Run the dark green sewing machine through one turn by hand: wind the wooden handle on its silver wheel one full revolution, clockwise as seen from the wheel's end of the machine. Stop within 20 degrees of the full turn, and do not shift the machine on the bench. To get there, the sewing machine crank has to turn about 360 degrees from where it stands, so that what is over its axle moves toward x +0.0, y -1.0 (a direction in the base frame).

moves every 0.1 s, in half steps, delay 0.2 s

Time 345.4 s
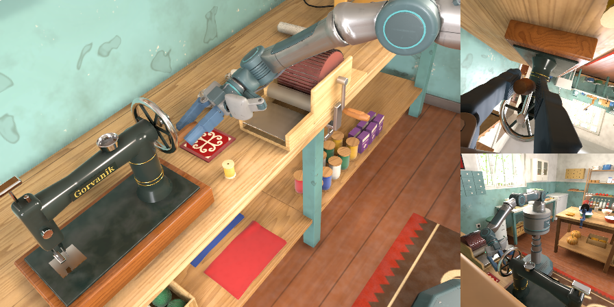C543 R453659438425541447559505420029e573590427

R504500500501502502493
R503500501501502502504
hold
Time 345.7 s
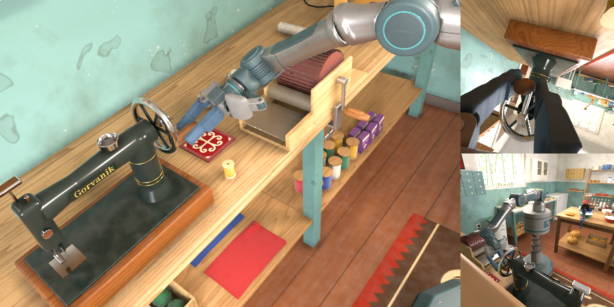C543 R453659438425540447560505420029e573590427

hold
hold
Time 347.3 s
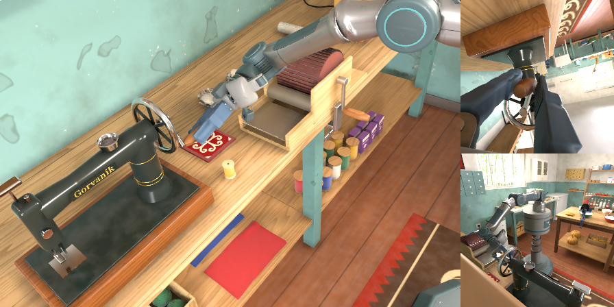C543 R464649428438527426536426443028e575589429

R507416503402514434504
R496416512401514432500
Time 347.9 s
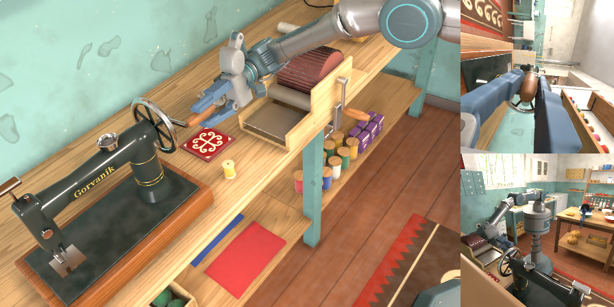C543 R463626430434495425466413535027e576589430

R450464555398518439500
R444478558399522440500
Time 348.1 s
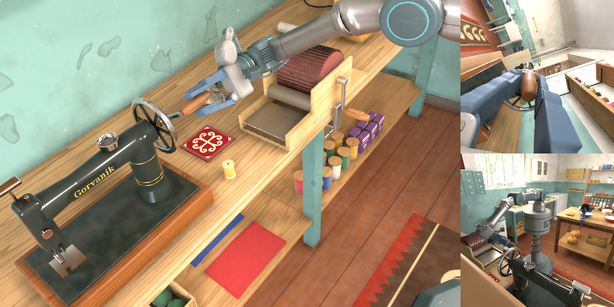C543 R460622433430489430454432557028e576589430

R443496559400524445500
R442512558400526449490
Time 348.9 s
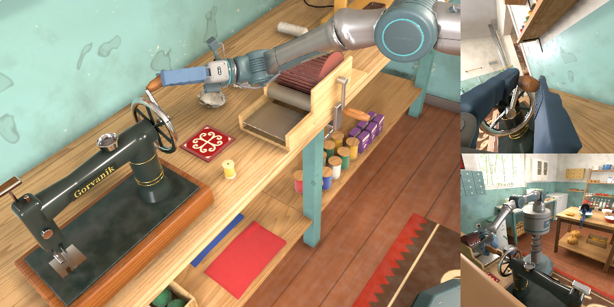C543 R439626454405485473470567567033e573594426

R490578499434510459500
R499580491437504459500
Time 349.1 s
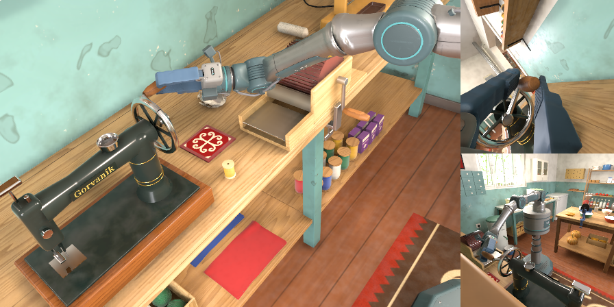C543 R437633457402492482484586549031e572594425

R512576481440498460500
R522574472439496463500
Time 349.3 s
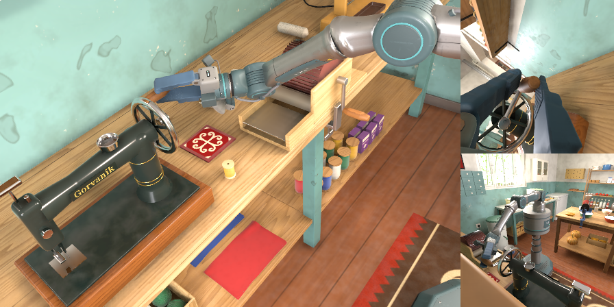C543 R436643456401503486500598522028e571594424

R533564463438498468500
R541558456437504471500
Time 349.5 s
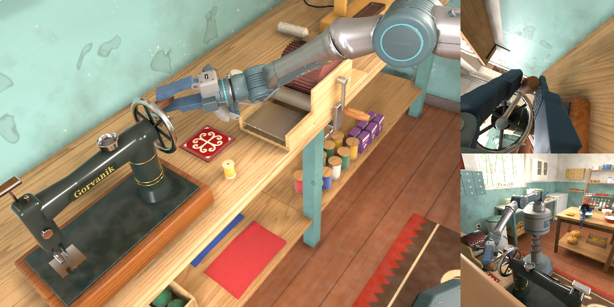C543 R438650454402512483512599501027e571593424

R549546450437510471500
R553534448440516472497
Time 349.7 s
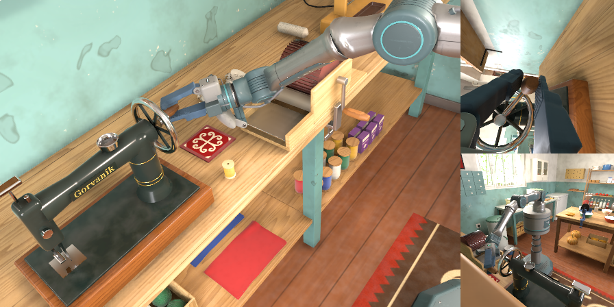C543 R440654451403517481520597484026e571590424

R549520453449516475500
R539510461462514481500
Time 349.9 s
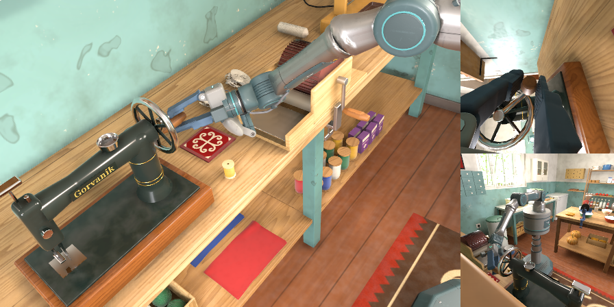C543 R445659447404523481528588463027e571583422

R522502479478508490500
hold
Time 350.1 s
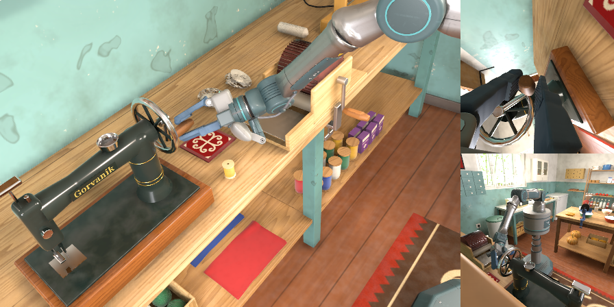C543 R450661442405528483532578447028e571576420

R502498499498500501493
R502498499501500502504
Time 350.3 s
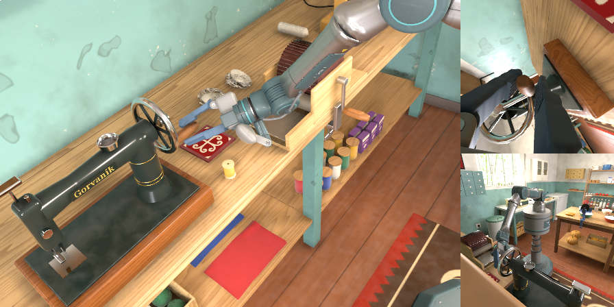C543 R451661441406530484534573441029e571575420

hold
hold
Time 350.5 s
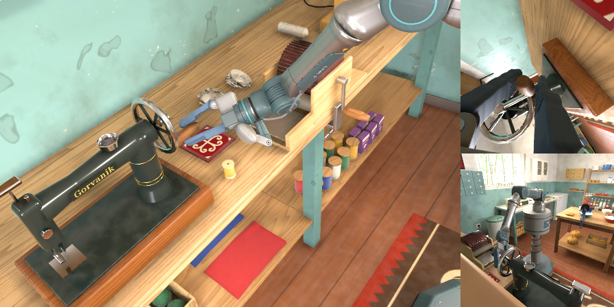C543 R451661441406530483534573441029e571575420

hold
hold
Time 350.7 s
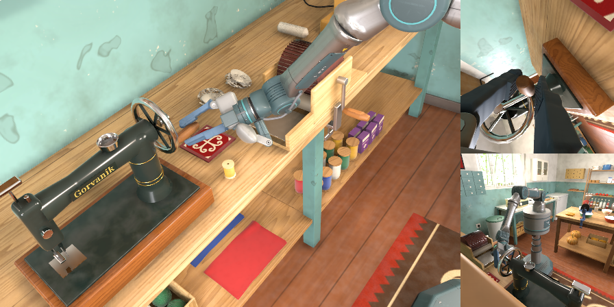C543 R451661441406530483534574441028e571575420

R502498499500502500526
hold
hold
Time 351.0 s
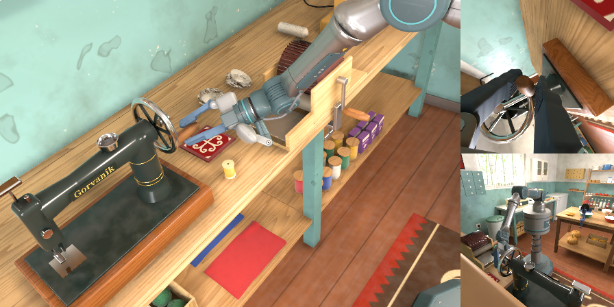C543 R451661441406530483534574441033e571575420

R503498501499500503500
R510498501
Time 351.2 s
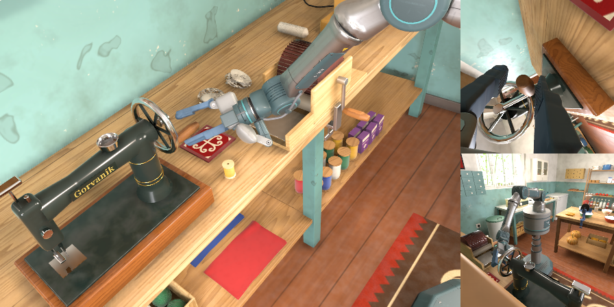C543 R451661441406530484534573441055e571574420

R522498501
R547492504
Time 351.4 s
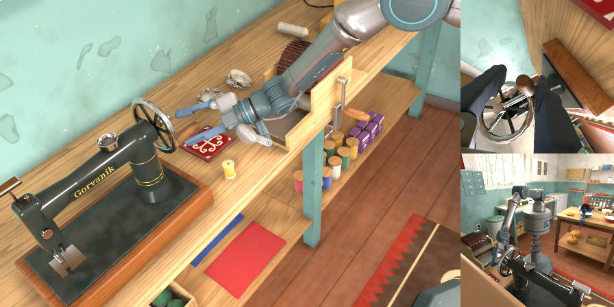C543 R452661440406529484533574441055e571575420

R576486509
R595472509
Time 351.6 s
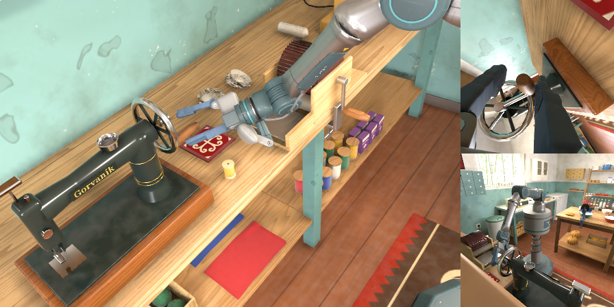C543 R455660441406529484533574441055e572572420

R604464504
R591458495
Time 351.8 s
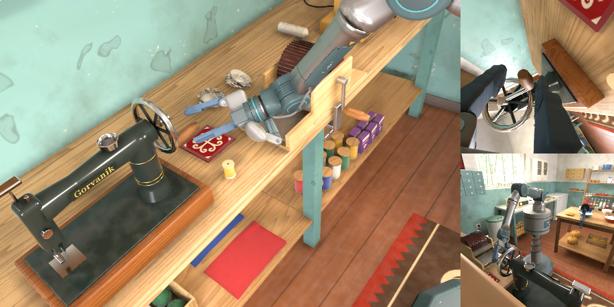C543 R462659442406529484533574441055e576565422

R570458484
R542468481
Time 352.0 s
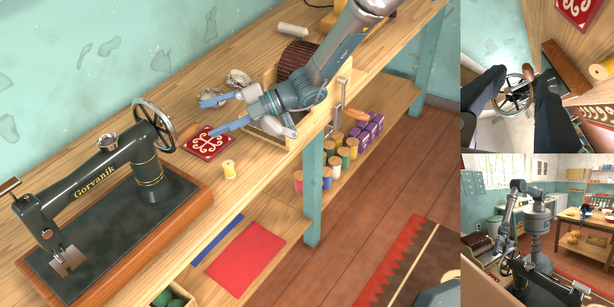C543 R474653442406529484532574441055e580557424

R520484487
hold
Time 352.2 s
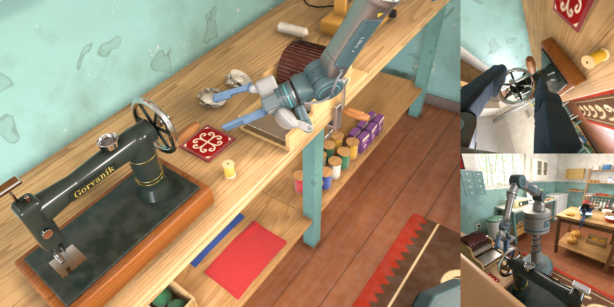C543 R478650440406529484532574441055e582551423

R502502499
hold
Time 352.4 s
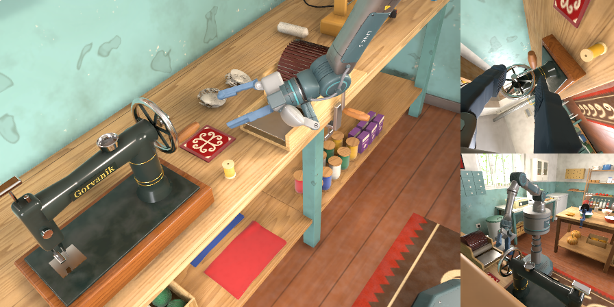C543 R480649439406529484533574441055e582551423

hold
hold
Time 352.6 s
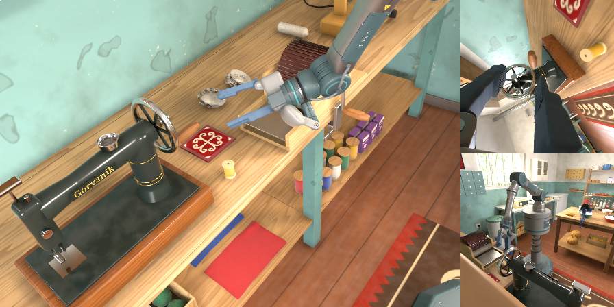C543 R479649439406529483533574441055e582551423

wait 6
R503500498
hold
hold
R502500499
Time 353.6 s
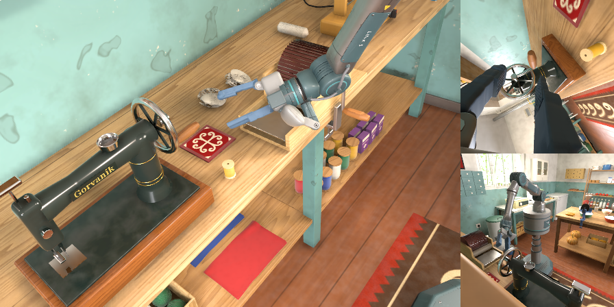C543 R480649439406529483533574441055e582551423

hold
hold
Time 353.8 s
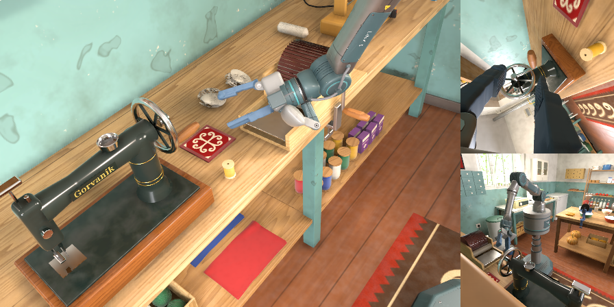C543 R480649439406529483533574441055e582551423

hold
hold
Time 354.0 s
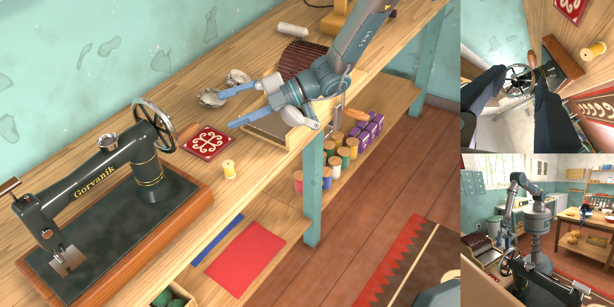C543 R479649439406529483533574441055e582551423

hold
hold
